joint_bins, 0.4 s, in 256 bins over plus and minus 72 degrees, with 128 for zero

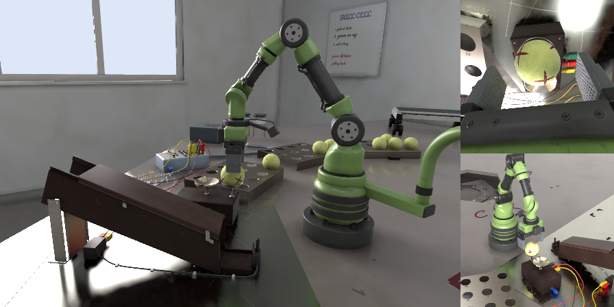R joints 47 27 118 -10 41 -19, 189 -203 164, 1 0 -100, 62 78 0, 93. Camera 666 529 413, -52 -82 -25, -85 53 2

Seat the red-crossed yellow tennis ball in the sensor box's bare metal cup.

128 119 127 125 140 125 254
